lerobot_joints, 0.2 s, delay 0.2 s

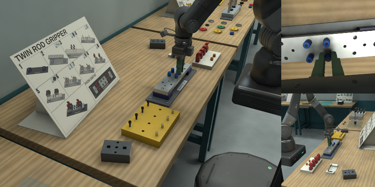R joints -35 33 111 0 36 34, 395 154 66, 0 0 -100, 1 -100 0, 13. Torso joints 501. Base. Camera 53 1173 616, 39 -75 -53, -88 -47 1
{"j1.pos": -34.8, "j2.pos": 32.9, "j3.pos": 111.1, "j4.pos": 0.0, "j5.pos": 35.7, "j6.pos": 34.3, "grip.pos": 11, "t1.pos": 501.3, "forward.pos": 0.0, "left.pos": 0.0, "turn_left.pos": 0.0}

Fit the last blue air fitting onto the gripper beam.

{"j1.pos": -34.8, "j2.pos": 33.9, "j3.pos": 111.3, "j4.pos": -0.1, "j5.pos": 34.7, "j6.pos": 34.4, "grip.pos": 0, "t1.pos": 500.1, "forward.pos": 0.1, "left.pos": -0.2, "turn_left.pos": 0.0}
